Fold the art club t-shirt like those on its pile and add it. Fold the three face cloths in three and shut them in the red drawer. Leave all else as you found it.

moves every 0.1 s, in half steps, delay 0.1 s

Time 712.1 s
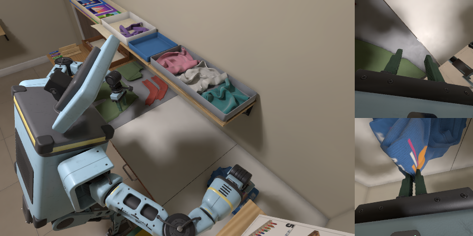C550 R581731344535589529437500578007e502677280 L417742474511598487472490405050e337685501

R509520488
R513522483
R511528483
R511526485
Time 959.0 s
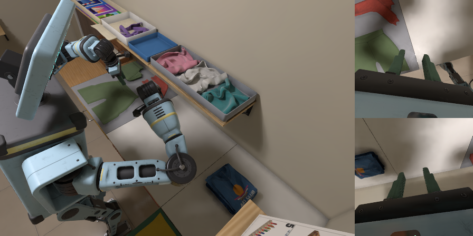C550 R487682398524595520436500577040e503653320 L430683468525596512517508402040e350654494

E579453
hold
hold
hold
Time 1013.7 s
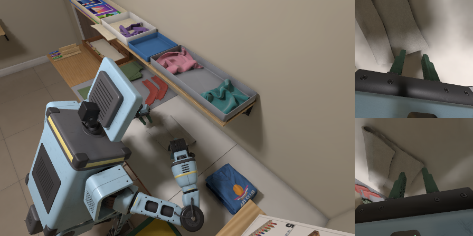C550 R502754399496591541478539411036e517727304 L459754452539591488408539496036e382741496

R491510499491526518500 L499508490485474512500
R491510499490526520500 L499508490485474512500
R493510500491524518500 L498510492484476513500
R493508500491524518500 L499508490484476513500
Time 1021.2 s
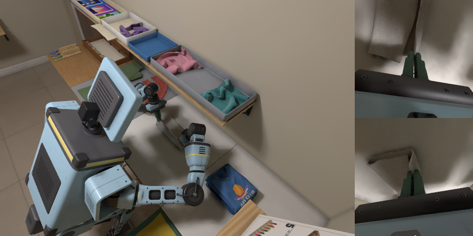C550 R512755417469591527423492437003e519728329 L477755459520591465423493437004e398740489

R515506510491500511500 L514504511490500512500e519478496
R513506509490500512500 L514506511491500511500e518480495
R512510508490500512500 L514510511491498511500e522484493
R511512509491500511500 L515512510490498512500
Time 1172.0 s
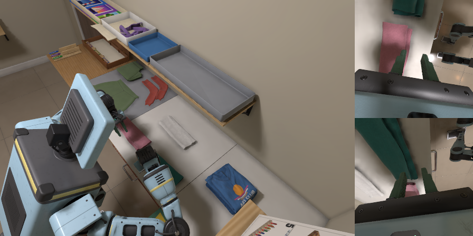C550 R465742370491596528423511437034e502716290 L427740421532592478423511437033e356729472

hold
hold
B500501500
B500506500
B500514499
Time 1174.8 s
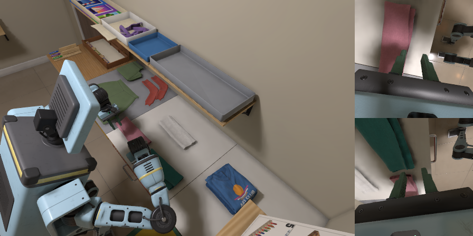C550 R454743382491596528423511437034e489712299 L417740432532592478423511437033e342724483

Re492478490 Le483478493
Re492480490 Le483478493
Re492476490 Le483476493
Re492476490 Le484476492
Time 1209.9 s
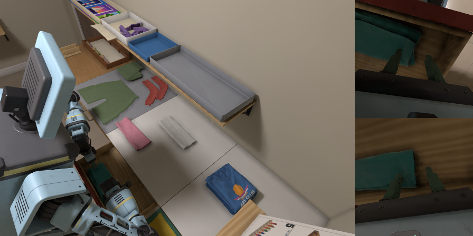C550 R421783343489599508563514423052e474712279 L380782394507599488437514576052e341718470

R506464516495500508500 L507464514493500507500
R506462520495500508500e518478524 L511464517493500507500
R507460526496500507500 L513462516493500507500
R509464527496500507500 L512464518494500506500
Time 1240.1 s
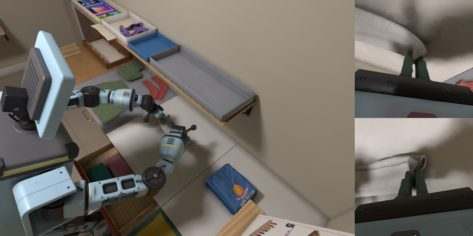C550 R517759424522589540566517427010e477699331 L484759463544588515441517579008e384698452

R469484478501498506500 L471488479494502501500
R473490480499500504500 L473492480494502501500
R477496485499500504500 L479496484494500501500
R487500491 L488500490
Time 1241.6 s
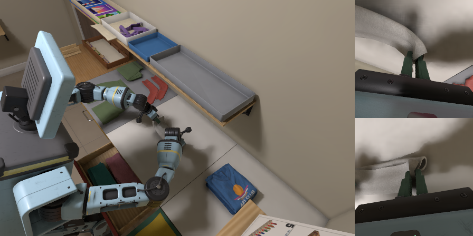C550 R507754416517590540565520427010e481698319 L475755456543590509441520578008e375698461

R463486469496498507500 L461482472495502504500e477488523
R458486465494500506500 L456484469494502506500
R455484463494500506500e507486467 L453486467496502507500
R451490461496498507500e507488467 L450490463494502506500
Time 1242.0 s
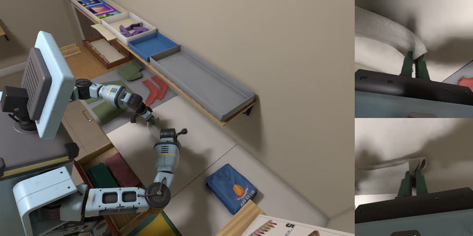C550 R499751410514592538565520427010e482697312 L466751450540592506441520578008e370696466

R450496463496498507500 L450496463494502506500
R449502464495498508500 L449500462496500507500
R449500464494500506500 L450500463496500507500
R451502461494500506500 L450504463494502506500
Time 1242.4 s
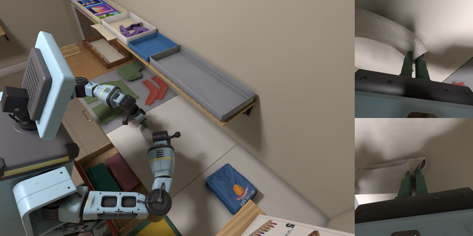C550 R487750401509594534565521427010e483696304 L454750441536593502441521578008e363696470

R450502460496500507500 L449502462494502506500
R450502460496498507500 L448500463496500507500
R449500462494498506500 L450500463496500507500
R446502462494500506500 L449500464496502507500
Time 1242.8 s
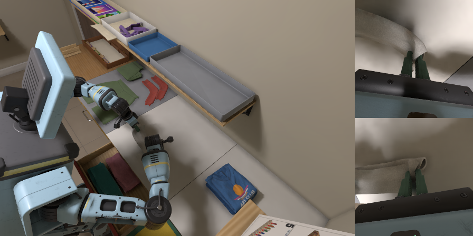C550 R477750393505595532564521426010e483696299 L444750434532595499441521578008e359697472

R448502463496500507500 L450500467496502507500e483496508
R449502464496498507500 L451500465494500506500
R449504464494498506500 L452498464494500506500
R449506462494500506500 L449500462496502507500
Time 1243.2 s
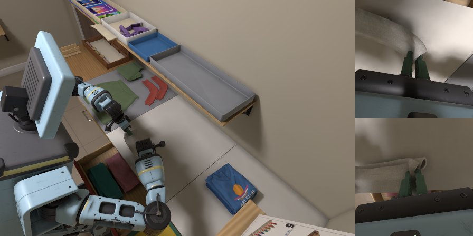C550 R466750385501596528564521426010e483697294 L433750426529596496440521577008e355697474

R450500460496500507500 L448500463496502507500
R449500462495498508500 L448502463492500509500
R448502463492498509500e501496491 L449504462491500511500
R446506462491498511500 L446508462492502512500
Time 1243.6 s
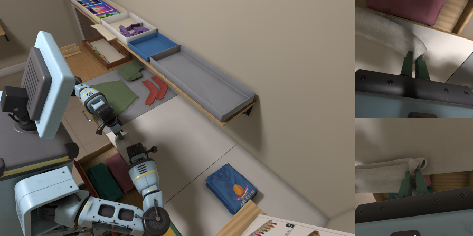C550 R454750377496597525564521426010e482697290 L422750418524597491440522577008e352699475

R447508461491498511500 L443510460492502512500
R447512461490498512500 L444512458491502511500
R447514461490500512500 L445514459491502511500
R449514464491500511500 L449516462490502512500
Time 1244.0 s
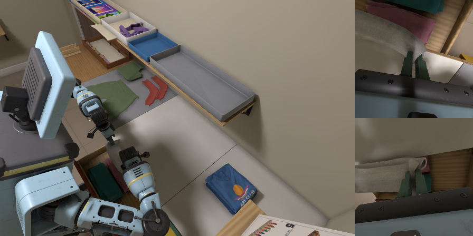C550 R441753367487598517563521425010e481699288 L409752408515598484439522576008e349703474

R454516465492498509500 L452518464491502511500e493512496
R459522468 L458522465
R466530471500500500500 L465526470500500500500
R471536474 L470534473
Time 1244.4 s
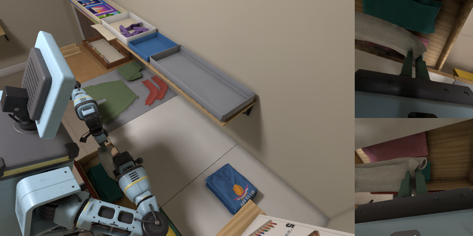C550 R433756361483598512562521424010e480701287 L400756401509597480438522576008e348705474

R475538479504500498500 L475536476504500498500
R479536484 L480536482
R483534486502500497500 L483532486502500497500
R488528490 L487528491
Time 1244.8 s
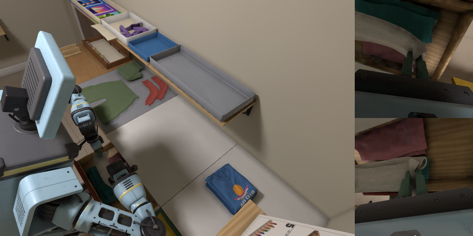C550 R427765356484598514562521425010e477707283 L394764396511598482439521576008e346712471

R489522491 L490522493
R494512494 L495512497
L498504499
hold
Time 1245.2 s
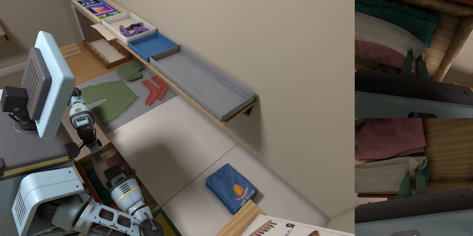C550 R425769354485598515562521425010e476708282 L392768394512598482439521576008e345714470

hold
hold
R500504500501500498500 L500504500501498498500
R498508499502502497500 L500508500504498498500
R497510498502502497500 L498510499504500498500
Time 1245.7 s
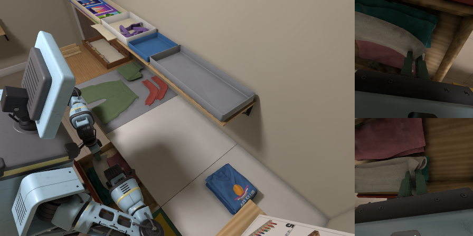C550 R425769354485598515563521425010e476709282 L392768394512598482439521576008e345715470

R497510498502500497500 L498512499
R497510498502500497500 L497512498502500497500
R498510499502500497500 L497512498504498498500
R498510496502500497500 L498512496504498498500
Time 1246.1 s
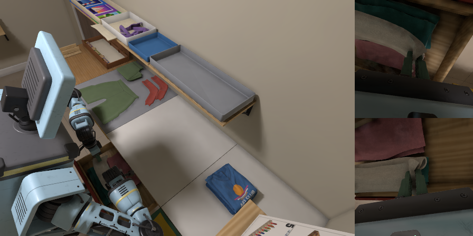C550 R424771354488598517563520425010e475710282 L392771394514598485439521576008e345716469

R498510496501502496500 L499512497
R498510496501502496500 L498510499504500498500
R497510498502500497500 L498510499504500498500
R497510498502500497500 L498510496504500498500
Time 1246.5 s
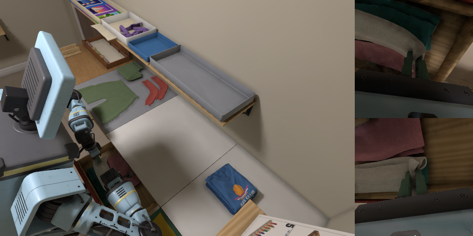C550 R424774353491598517563519424010e474712282 L391773394516598487438520576008e345718468

R498510496502500497500 L497510498
R498510496502500497500 L497508498504498498500
R497510498502500497500 L498510499
R497510498501502496500 L498510496504500498500
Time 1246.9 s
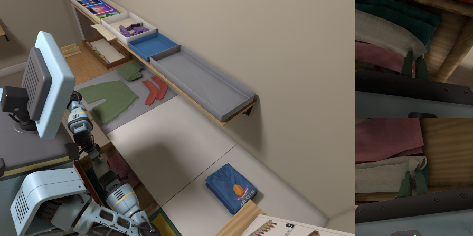C550 R423776352493598519563519425010e473713281 L391776393517598490438519577008e345720467

R497510498501502496500 L497510498504500498500
R497510498503500495500 L497510498504500498500
R497510498503500495500 L497512498504498498500
R496508495502500497500 L498510496505498496500
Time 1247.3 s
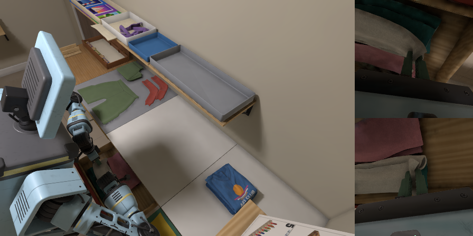C550 R422778352497598520563518425010e472715281 L390778393519598493439518577008e345721466

R496508495502500497500 L497510498
R497510498503500495500 L495510497504500498500
R497510498502502494500 L495510497505500496500
R496508495501502496500 L495508497505500496500
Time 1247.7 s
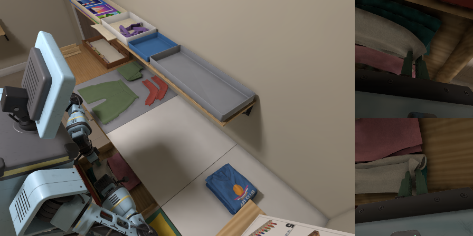C550 R422780351500597522564517425010e471717280 L389780392521598496438517577008e345723464

R496508495502500497500 L497508498505498496500
R495510497503500495500 L498510496505498496500
R497510498503500495500 L496510495504500498500
R497508498503500495500 L495508497504500498500
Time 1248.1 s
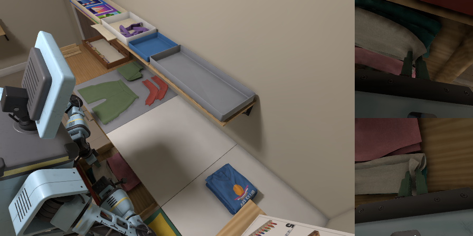C550 R421782350504597524564516425010e469719280 L389782391524597499438516577008e345726463

R496508495503502495500 L495508497505500496500
R494508494502502494500 L495508497505500496500
R495508497502500494500 L495508497505498496500
R495508497503500495500 L493508496505498496500
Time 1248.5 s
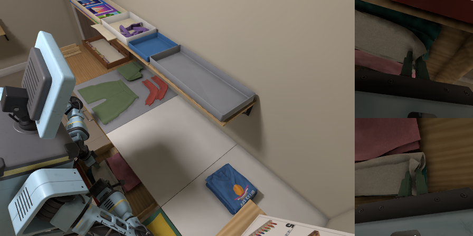C550 R420784350508596526564515424010e468721279 L388784390527596502439515578008e345727461

R495508497503500495500e498506503 L493508496505500496500
R495508497503500495500 L495506497505500496500
R495506497503500495500 L495506497505500496500
L496506495
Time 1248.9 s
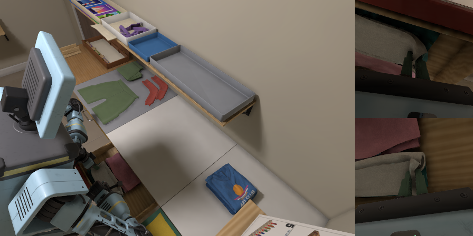C550 R419785349511595528565514425010e467723280 L386785390529595506439514578008e345730459

R498502499
hold
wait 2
L499500502
R500500500497500501508
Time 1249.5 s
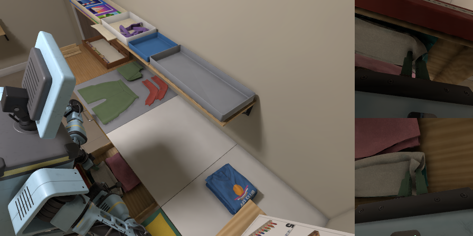C550 R418786349513595529565514425010e466724280 L386786389530595507439514578008e345731458

R501500498 L499498502499500502500
R501500498499500502514 L499496502498500503506
R501500498499500502503 L499496502
R501498498499500502497 L499496502499500502509
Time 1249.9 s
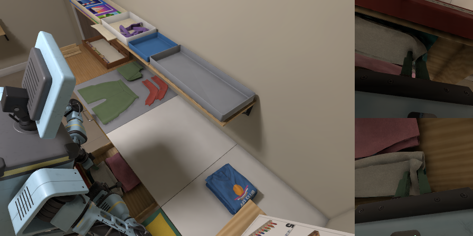C550 R418786348512595527565513425026e466723280 L386786389529595506439514578014e345730459

R502498497498500503500 L496498502498500503500
R504498493498500503509 L495498504498500503508
R507498493498500503500 L493498507498500503500
R507500490498500503508 L493498510498500503508
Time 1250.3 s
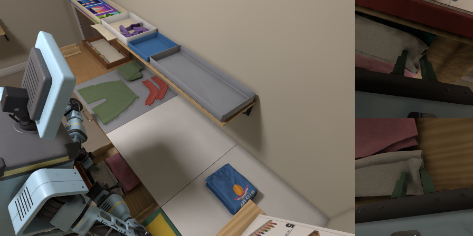C550 R419786347510596526564514425031e467722279 L385785390527596505438513578031e344729460

R507500490496500502500 L491498511
R508500488496500502509 L491498511496500502509
R508498491498500503500 L491498511
R507498493498500503505 L493500510498502503505
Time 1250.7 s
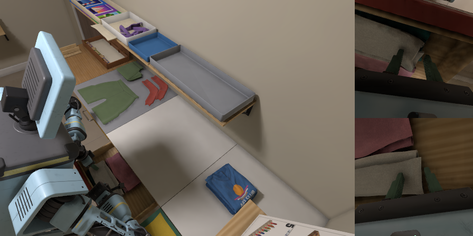C550 R421785345508597524564513424048e468720277 L383785392526597503438514577048e341727462

R506498494498500503500 L495500504497502505500
R505496496497500505500 L498498503496500507500
R503492499493498507500 L499492502493500507500
R502486501491498511500 L501486503492500509500
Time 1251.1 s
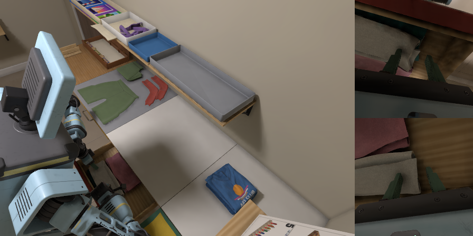C550 R422785344505597522563514424053e469717275 L382784393522597501438514577053e340726464

R503480502490500512500 L502480504490502512500
R503478502490500512500 L503476502490502512500
R505474503490498512500 L503472502490500512500
R503472502490498512500 L505472503490500512500
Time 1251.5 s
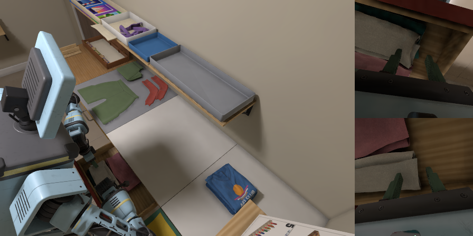C550 R422781344497599515563513423053e472714277 L382780394514599494438514577053e341722467

R504474505492500512500 L507474504491502511500
R506474506493500510495 L507476504492502509495
R509474508493500510500 L508476505492500509500
R508474510493498510500 L510476507492500509500
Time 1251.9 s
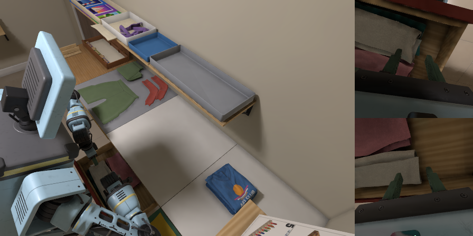C550 R423775345489599509562514423051e474710278 L383774395507599487437515576048e342717470

R510476511493498510500 L512476508492502509500
R508478510493498510500 L512478508493502507500
R508480510495500508500 L512480508494500506500
R509484508496500507500 L510482507494500506500
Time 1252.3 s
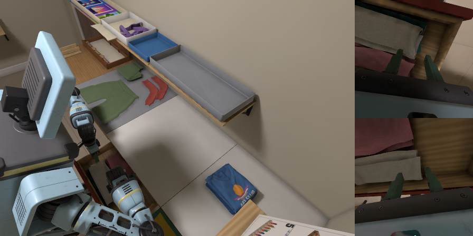C550 R425770347481598504562515423048e477706280 L386769396500598481437515576048e343713472

R507488507497500505500 L508486505495500504500
R506490506498500503500 L507490504498500503500
R503494502 L503496502e505490503
R502498501
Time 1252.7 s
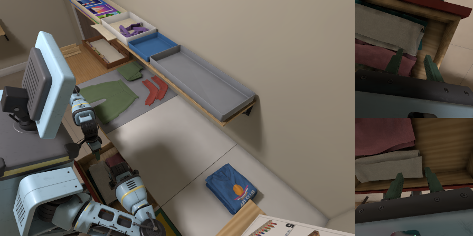C550 R427767349477597501561516423048e478705282 L388766398497597477436516575048e344711473

R500500500
hold
hold
hold
R508496503 L498496496499496502500
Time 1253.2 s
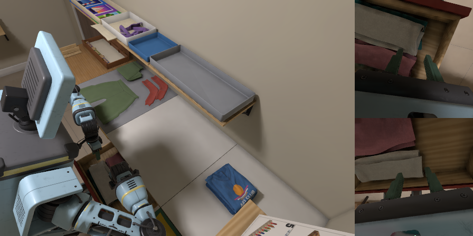C550 R427766349477597501561516423048e478704282 L388766398497597477436515576048e344710473

R514490507499500497500 L495494490499490504500
R522484510502500494500 L494492484500484507500
R526482512503500495500 L492490480502480508495
R533478515503500495500 L490488475502476508500
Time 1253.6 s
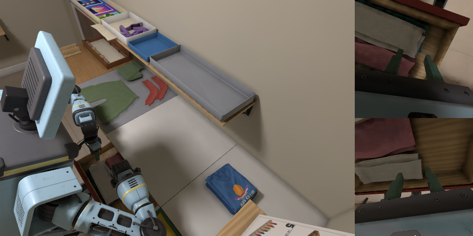C550 R431764351480598502562514423048e478703282 L387765395495597477429513569048e345711472

R538478518503500492505 L491490470501474510500
R540478519504500491500 L490492467501472513500
R541478522504500493500 L490492465501470513496
R543478521504500493500 L491494463502470511500
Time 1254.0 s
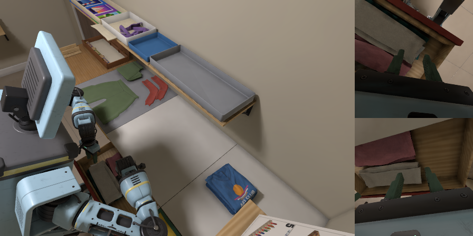C550 R439759355485599505563513423048e479700282 L384763389492597477416506554039e350714469

R543482521504500491509 L494498462502470511500
R545486520504500491500 L494500458505468510500
R546488521503500492500e507482504 L494500458508470510500
R549488520503502492500 L496500455506470509500
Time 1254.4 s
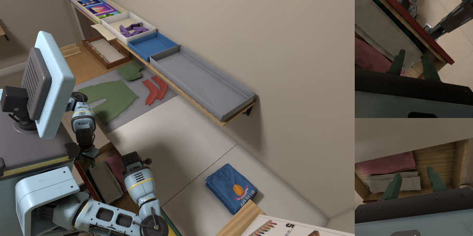C550 R448755359491599507563512423057e481697283 L383762380490597477406497533039e355719463

R548488522504500493504 L499502454506470509495
R546490521504500493500 L498502456508470510500
R549490520504502491500 L496502455508470510500
R549490520504500491500 L499502454506470509500
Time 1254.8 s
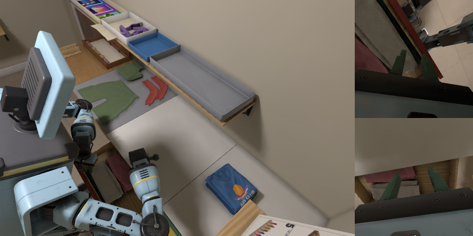C550 R459753364496599510563510423061e481694284 L382762370487597480401489510034e363725453

R547492519504500493504 L501502455506468509494
R547492519504500493500 L499500458507468507500e532506461
R547492519503500492500 L497500460507470507500e537494469
R546494521503500492500 L500502464506470506500e527500470
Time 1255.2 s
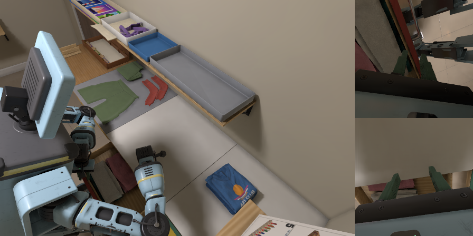C550 R469751368502599513564509424065e482693285 L382763361486597482402483486028e369729443

R546496521504502493505 L500506464502468504500
R546496521504502493500 L500512467501468498500
R547494519504500493500 L500516467501468496500
R546496518503500495500 L501518469501468496500
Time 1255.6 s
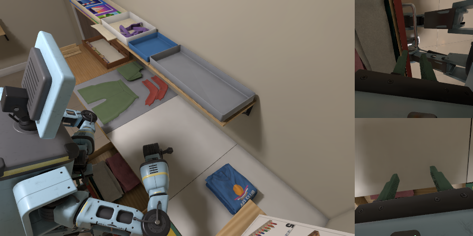C550 R479750372506599515564508423070e483692287 L382764353489598481409483463028e372731437

R545500515503500495500 L503520471499470497500
R541500515503500495500 L502522475501474498500
R536498511503500495500 L502520482501478498500
R528498509 L502516487499482497500
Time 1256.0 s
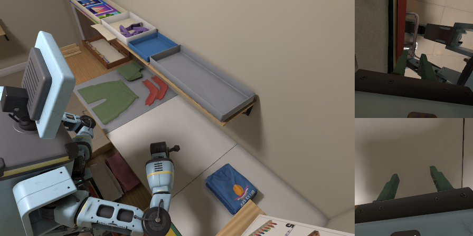C550 R489750376510598518564507424070e483692289 L382769347495598480418485444028e370736431

R519500508502500497500 L499512490499486497500
R508500505 L501506496
R503500502
hold
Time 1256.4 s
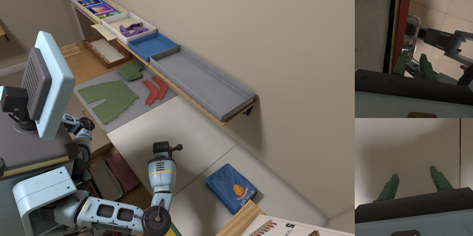C550 R492750377512598519564507424070e483692290 L382771346498598480423486438028e368738429

hold
hold
L499504497
L501510496501500498500
L501512496
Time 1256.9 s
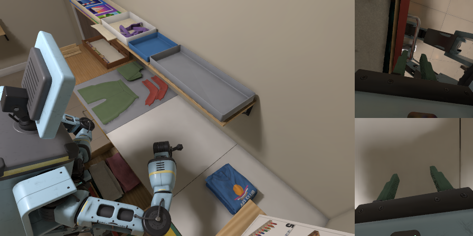C550 R492750377512598519564507424070e483692290 L382772345498598480423486438028e368739429

L499510497
L499510497503500499495
L499512497
L499510497
